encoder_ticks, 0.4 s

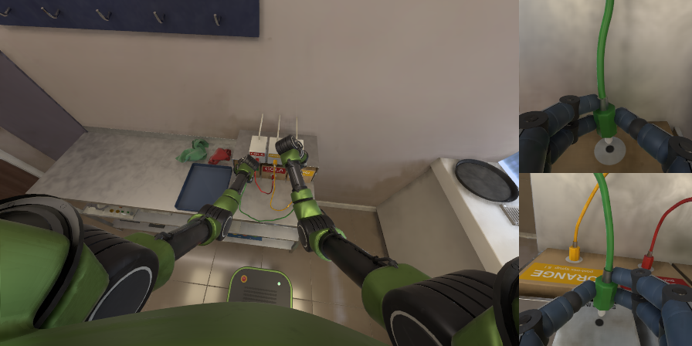R joints -19 27 77 -41 -98 -89, 644 -109 202, 13 3 -99, -22 98 0, 12, tips 0 -16 144, 12 13 146, -12 13 147. L joints -12 25 55 -36 -74 -78, 644 153 51, 15 -13 -98, 22 97 -10, 12, tips 0 16 144, 12 -13 145, -12 -14 146. Torso joints 816. Base. Camera 105 9 950, 55 7 -83, 12 -99 0
1834,2352,2924,1578,932,1032,12,0,-16,144,12,13,146,-12,13,147,1915,2332,2676,1640,1211,1155,12,0,16,144,12,-13,145,-12,-14,146,816,0,0,2048

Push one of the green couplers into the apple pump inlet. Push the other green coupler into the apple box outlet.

1840,2382,2875,1580,950,1041,0,0,2,136,12,-1,139,-12,-4,139,1917,2374,2609,1635,1230,1174,0,0,-2,135,12,1,139,-12,2,139,816,0,0,2048
